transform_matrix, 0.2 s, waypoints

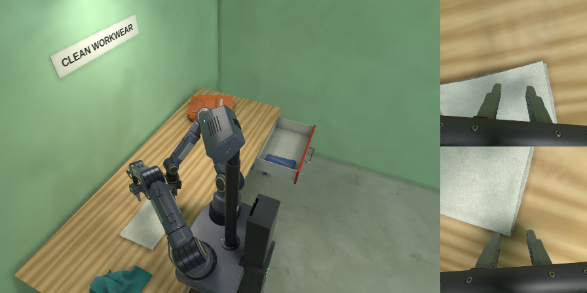R 378 -163 891, -4 13 -99, 32 -94 -14, 38. L 541 -90 891, 2 8 -100, -34 -94 -8, 36. Base. Camera -269 627 2184, 31 -67 -68, -91 -41 -1
right matrix: 0.947 0.318 -0.043 0.378 0.321 -0.938 0.134 -0.163 0.003 -0.140 -0.990 0.891; gripper: 0.038
left matrix: 0.941 -0.338 0.016 0.541 -0.338 -0.938 0.079 -0.090 -0.011 -0.080 -0.997 0.891; gripper: 0.036
base: 0.000 0.000 0.000

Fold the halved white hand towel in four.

right matrix: 0.977 0.210 -0.028 0.367 0.212 -0.967 0.139 -0.159 0.002 -0.141 -0.990 0.882
left matrix: 0.977 -0.212 0.018 0.537 -0.213 -0.972 0.102 -0.113 -0.004 -0.103 -0.995 0.882; gripper: 0.041
